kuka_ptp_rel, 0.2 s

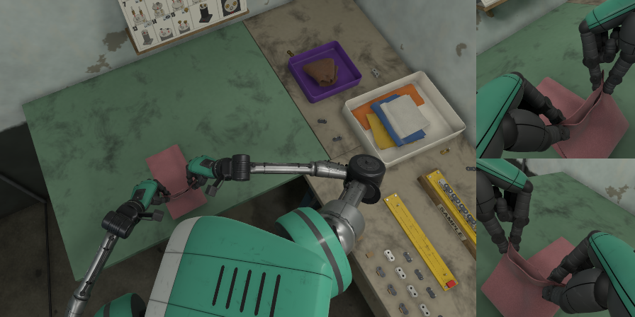R joints 42 60 -60 131 46 -47 51, 388 -47 947, -6 38 -92, 90 42 11, 0, tips 15 39 125, 17 53 126, 6 45 63, -10 43 56, -22 42 51. L joints 19 46 -36 131 43 -60 37, 388 42 947, -6 -38 -92, -90 42 -11, 0, tips 17 -39 126, 20 -52 126, 6 -45 63, -10 -43 56, -22 -42 51. Torso joints 312. Base. Camera -14 -11 2042, 35 -17 -92, -44 -90 0

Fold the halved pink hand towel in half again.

R: PTP_REL {A1 4.48, A2 -4.84, A3 0.34, A4 -6.98, A5 8.52, A6 -5.92, A7 -2.30}
L: PTP_REL {A1 6.62, A2 -4.34, A3 -0.95, A4 -7.06, A5 4.94, A6 -6.67, A7 0.24}
